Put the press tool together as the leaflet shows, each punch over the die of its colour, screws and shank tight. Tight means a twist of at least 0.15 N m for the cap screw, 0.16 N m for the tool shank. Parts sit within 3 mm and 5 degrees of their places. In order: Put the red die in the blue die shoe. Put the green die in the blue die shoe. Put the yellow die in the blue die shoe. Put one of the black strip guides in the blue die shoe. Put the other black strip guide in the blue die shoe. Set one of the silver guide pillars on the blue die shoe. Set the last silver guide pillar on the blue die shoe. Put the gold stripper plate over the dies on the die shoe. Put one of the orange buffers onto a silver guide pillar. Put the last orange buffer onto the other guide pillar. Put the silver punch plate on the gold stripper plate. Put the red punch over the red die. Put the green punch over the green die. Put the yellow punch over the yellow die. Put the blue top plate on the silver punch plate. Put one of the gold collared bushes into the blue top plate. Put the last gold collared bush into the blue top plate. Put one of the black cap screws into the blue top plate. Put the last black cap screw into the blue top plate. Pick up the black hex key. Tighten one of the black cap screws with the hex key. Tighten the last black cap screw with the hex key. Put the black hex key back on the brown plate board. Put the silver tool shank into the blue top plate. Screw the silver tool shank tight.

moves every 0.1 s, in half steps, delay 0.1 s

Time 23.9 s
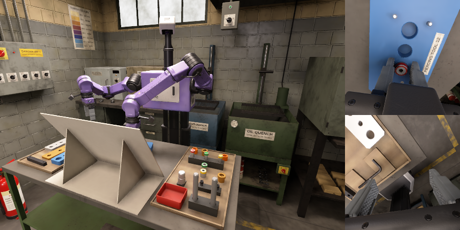C518 R370593526500600500436500577094e374566605 L454609457500600500507500600031e524511473

L502474496e512492498
L515458484
L537450465500498500500
L560454446500488500500
L574460433500474500500
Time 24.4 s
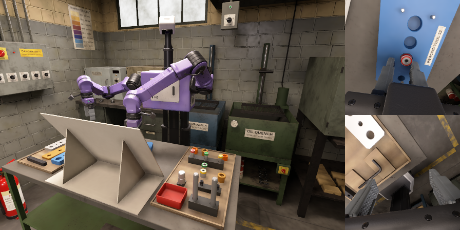C518 R370593526500600500436500577094e374566605 L457602454500600500506500600031e528509472

L578470433500462500500
L576474437500456500500
L574480443500454498505e552486498
L574482447502454498500
L576484449502454498500
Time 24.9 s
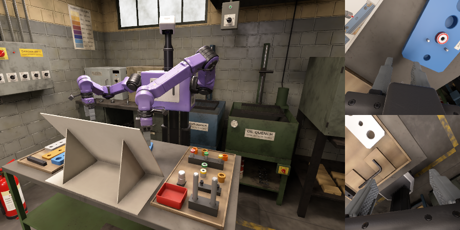C518 R370593526500600500436500577094e374566605 L473596441500600500478500598036e540503472

L578486449500454500500
L580490453500454500500
L580490455500454500500
L582492457500454500500
L583492459500454498500e544492508
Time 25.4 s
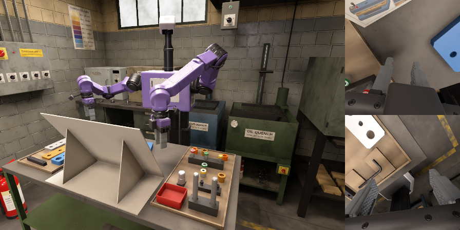C518 R370593526500600500436500577094e374566605 L490593430499600500446500584036e551501473

L585494461500454498500
L585496465500454498500
L585500467500454500500
L587502469500454500500
L589504471500454500500
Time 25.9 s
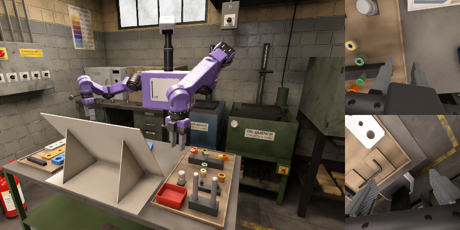C518 R370593526500600500436500577094e374566605 L508593422500600500421500561036e560499475

L593508471500454500500e542500509
L595516473500460498500e546506508
L599528475500470498500
L587538483500480498500
L562544488
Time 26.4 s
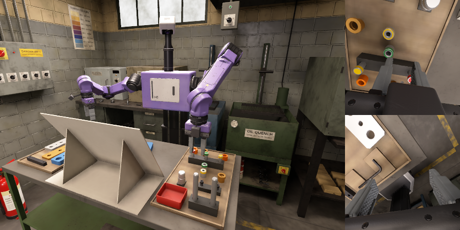C518 R370593526500600500436500577094e374566605 L528596416500600500407500536036e569500476

L532536495
hold
L502506498
hold
L502500500
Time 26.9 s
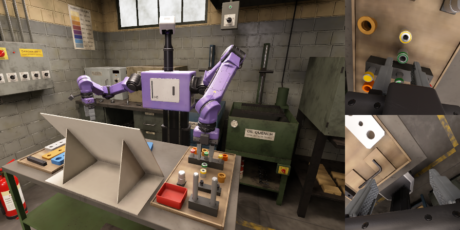C518 R370593526500600500436500577094e374566605 L534601415500600500406500533036e572502475

hold
hold
L498516500
L498530502
L498540502
L500538500
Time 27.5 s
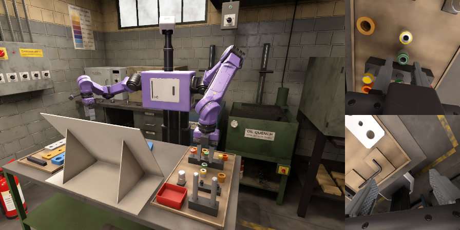C518 R370593526500600500436500577094e374566605 L534604415500600500406500533036e572503475

hold
L502512500
hold
hold
hold
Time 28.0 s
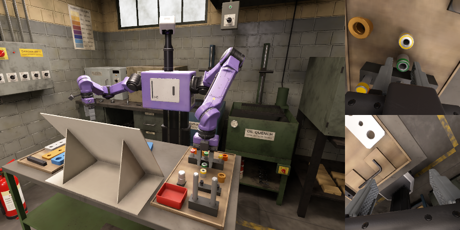C518 R370593526500600500436500577094e374566605 L534609415500600500406500533036e571505473

L500500500500500500464
hold
hold
hold
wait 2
L498480500
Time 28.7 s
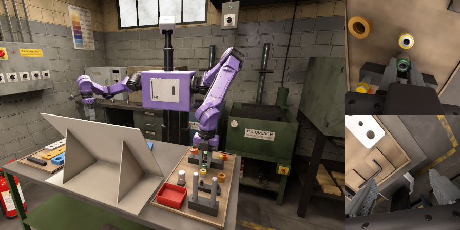C518 R370593526500600500436500577094e374566605 L534609415500600500406500533023e571505473

L490458500
L466432497498502500500e495476516
L438418498500506500500
L410412497500516500500
L392416498500528500500
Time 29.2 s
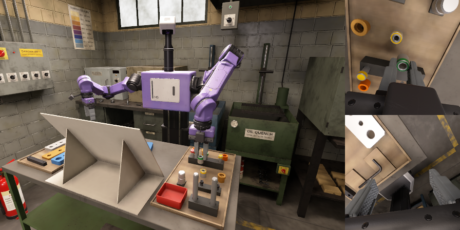C518 R370593526500600500436500577094e374566605 L528597415500600500406500535023e570502475

L382424504500538500500
L378432510500544500500
L375438518500548500500
L373442524500550502500e436500494
L373446532500550502500e436502496
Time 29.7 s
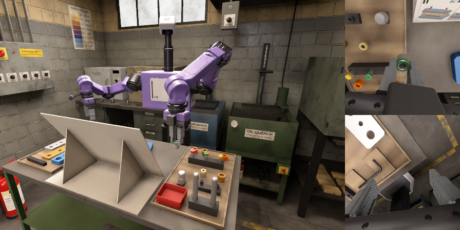C518 R370593526500600500436500577094e374566605 L503582417501600500421501561023e557498475

L373452538500548502500e436504498
L374458546500548500500e430504502
L376464556500548500500e430506506
L378472566500550500500
L381480574500548502500
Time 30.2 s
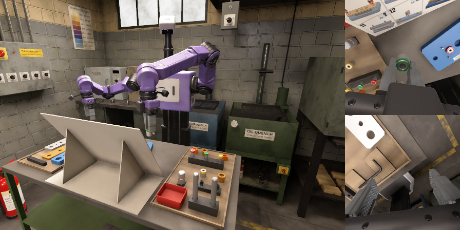C518 R370593526500600500436500577094e374566605 L475572426501600500447500585023e542499475

L387492580500548502500
L391504586500548502500
L399522591500550500500
L407540593500548500500e440524510
L419566587500546500500
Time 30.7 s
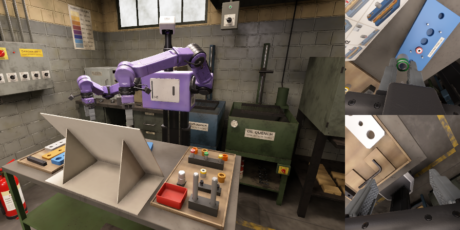C518 R370593526500600500436500577094e374566605 L452573443500600500481500598023e527500478

L431586580500542502500
L452604560500532502500
L468608543500522502500
L483594523
L494574512
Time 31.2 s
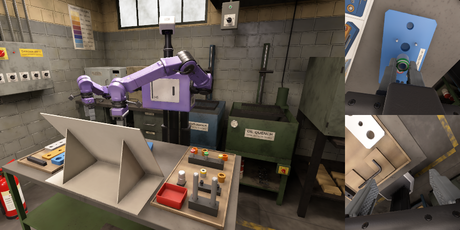C518 R370593526500600500436500577094e374566605 L439592458500600500507500600023e516508479

L500544502500500500500
hold
hold
hold
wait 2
L500512500
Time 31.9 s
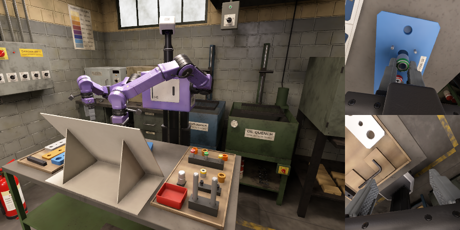C518 R370593526500600500436500577094e374566605 L439600458500600500508500600023e514512478

L502526500
L502534500
L500534500e496522490
L500532502e496520492
L500532502
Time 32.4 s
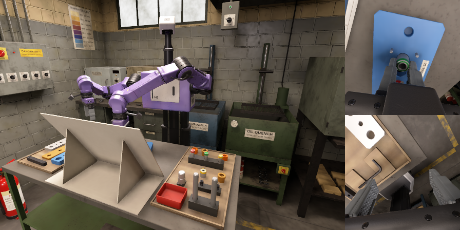C518 R370593526500600500436500577094e374566605 L439605458500600500507500600023e513515478

L502522500
L500512500
L500502500
hold
hold
L500502500500500500510
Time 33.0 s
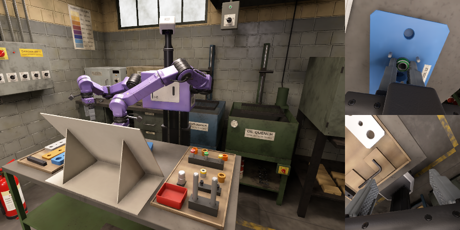C518 R370593526500600500436500577094e374566605 L439609458500600500507500600023e512517477

L500502500500500500508
L502498500
L504480498
L512464494
L535454479
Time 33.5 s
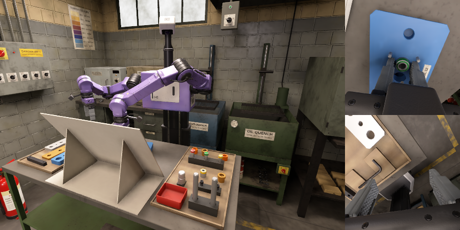C518 R370593526500600500436500577094e374566605 L439608458500600500507500600031e512517477

L563456462
L592462443
R502498500 L610470434e595468469
L619478430e601476471
L621482428500500500505e603484474
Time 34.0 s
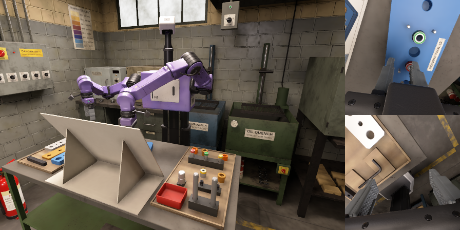C518 R370593526500600500436500577094e374566605 L452600450500600500507500600031e525509474

L621486428
L621488428
L623492428
L623494428
L621494428e586510493
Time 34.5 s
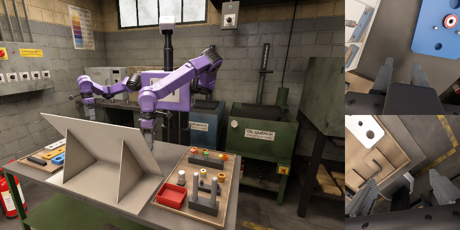C518 R370593526500600500436500577094e374566605 L478596435499600500508500600036e546506470

R500500500 L621496430e584516495
L621500430e578522497
L621502428e572522501
L621504428500500498500e564524502
L621508428e558528500
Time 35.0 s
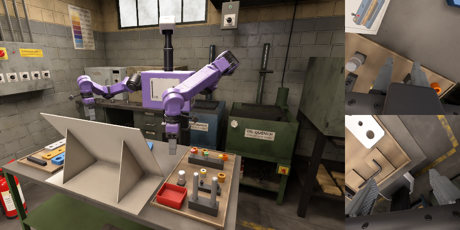C518 R370593526500600500436500577094e374566605 L504596420499600500508500600036e564509469

L614514434
L606520438
L582524451
L555526466
L529520483
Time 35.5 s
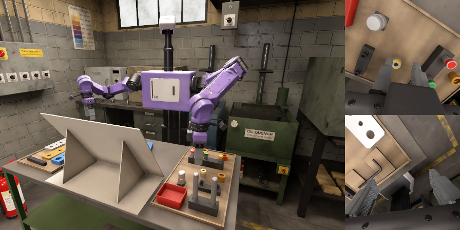C518 R370593526500600500436500577094e374566605 L527599406500600500508500600036e575515469

hold
hold
hold
L498514500
L498530500
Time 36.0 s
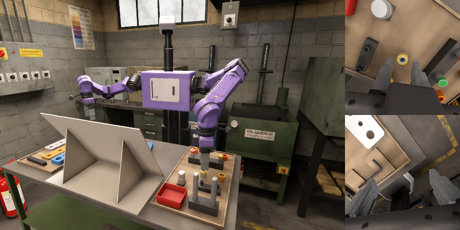C518 R370593526500600500436500577094e374566605 L531601404500600500508500600036e576517469

L498540500
L500538500
L500524500
hold
L500502502
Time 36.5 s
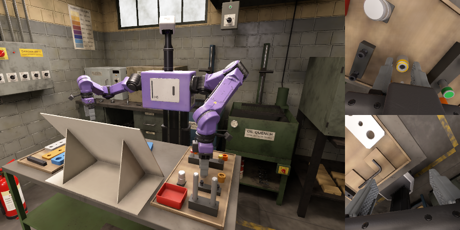C518 R370593526500600500436500577094e374566605 L531608404500600500507500600036e574519467

hold
L500500500500500500464
hold
L500500500
hold
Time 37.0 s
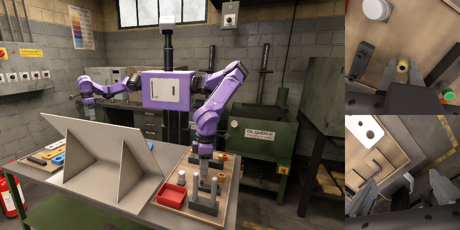C518 R370593526500600500436500577094e374566605 L531608404500600500507500600023e574519467

hold
hold
L498482502
L492466506e506490506
L469454519
L443454536
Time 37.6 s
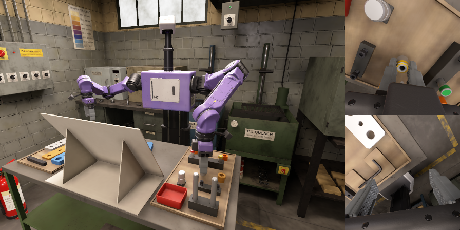C518 R370593526500600500436500577094e374566605 L530605404500600500508500600023e575518468

L416460555
L400466565
L391472570e456466502
L389478570
L389482570
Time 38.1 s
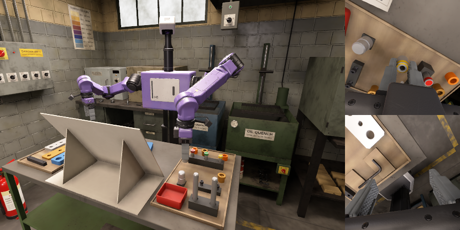C518 R370593526500600500436500577094e374566605 L511598416500600500507500600023e569511469

L389486572
L389488572
L389488572e430484504
L389490572
L389494572
